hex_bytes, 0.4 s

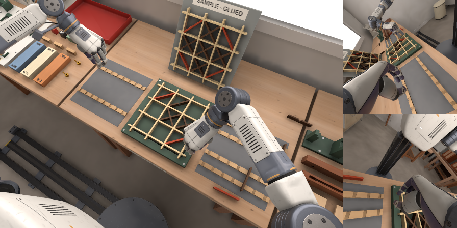R 49 671 202, -5 100 -3, -84 -6 -54, 5, tips 15 32 125, 16 61 126, 6 43 74, -10 40 66, -22 38 60. L -316 602 529, 0 100 0, -86 1 50, 17, tips 15 -31 124, 24 -62 125, 6 -62 125, -10 -40 66, -21 -39 59. Camera 740, -5 89 45, 100 5 0

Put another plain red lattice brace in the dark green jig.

C7084281A7EB8434C5F1E8008008008008008008008008008008008008008008008007FF800800800800D44800800800800800800800800800800800800800800800
